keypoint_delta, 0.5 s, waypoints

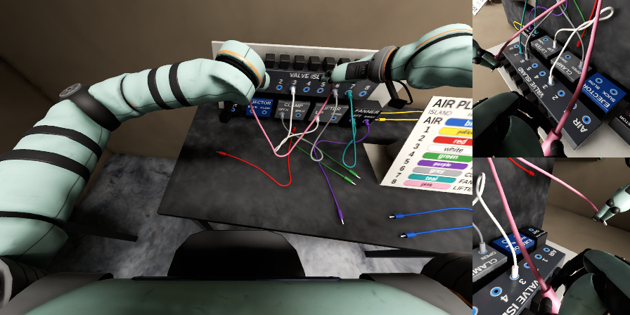R 268 252 427, 16 53 83, -99 14 10, 4, tips 15 27 90, 15 48 92, 5 39 52. L 27 250 405, -35 45 82, -94 -21 -28, 3, tips 15 -27 90, 15 -48 92, 6 -37 53. Base. Head 0 52. Camera 538, 0 84 54, 100 0 0

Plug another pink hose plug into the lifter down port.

R498499499496500501505499500t500506498i501493496m500500500 L498500499504500502495498499t500493497i501507496m500500500 B502480435
